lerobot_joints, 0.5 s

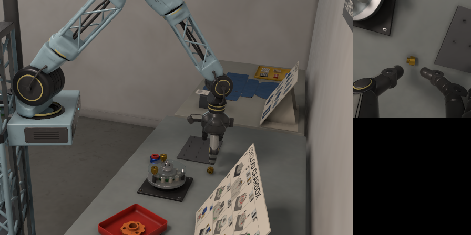R joints 17 36 15 111 -15 34 -72, 674 -59 77, 0 0 -100, 18 98 1, 32, tips 0 -29 176, 30 124 157, 0 27 178, -30 125 156. Torso joints 543. Camera 333 -1448 792, 13 92 -37, 99 -12 5
{"j1.pos": 17.1, "j2.pos": 36.4, "j3.pos": 14.5, "j4.pos": 110.8, "j5.pos": -14.8, "j6.pos": 34.4, "j7.pos": -72.4, "grip.pos": 21, "thumb_x.pos": 0.0, "thumb_y.pos": -29.3, "thumb_z.pos": 175.5, "index_x.pos": 30.3, "index_y.pos": 123.9, "index_z.pos": 156.9, "middle_x.pos": 0.0, "middle_y.pos": 26.5, "middle_z.pos": 177.5, "ring_x.pos": -30.3, "ring_y.pos": 125.0, "ring_z.pos": 156.5, "t1.pos": 543.2}

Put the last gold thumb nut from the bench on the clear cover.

{"j1.pos": 5.5, "j2.pos": 35.6, "j3.pos": 0.2, "j4.pos": 110.9, "j5.pos": -0.3, "j6.pos": 33.6, "j7.pos": -28.5, "grip.pos": 21, "thumb_x.pos": 0.0, "thumb_y.pos": -29.1, "thumb_z.pos": 176.3, "index_x.pos": 30.3, "index_y.pos": 125.0, "index_z.pos": 157.4, "middle_x.pos": 0.0, "middle_y.pos": 26.7, "middle_z.pos": 178.2, "ring_x.pos": -30.3, "ring_y.pos": 125.7, "ring_z.pos": 156.8, "t1.pos": 543.1}
